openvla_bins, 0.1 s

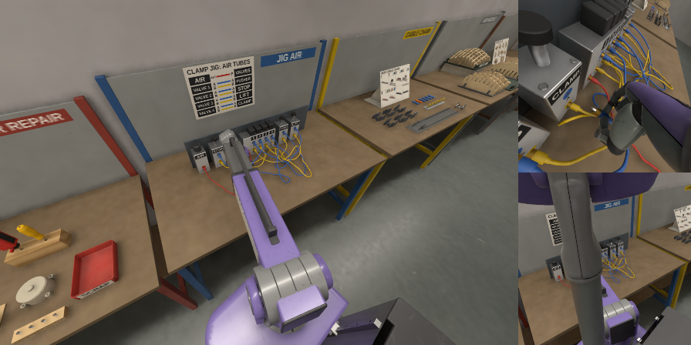R -120 -81 1105, -29 60 75, 85 -21 49, 0, tips 18 37 104, 20 58 104, 7 33 70, -8 29 64, -17 31 56. Base. Camera 838, 0 -68 -73

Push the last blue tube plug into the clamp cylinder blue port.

126 126 129 124 129 126 1 128 128 128 128 128 128 128 128 128 128 128 128 128 128 128 128 128 128
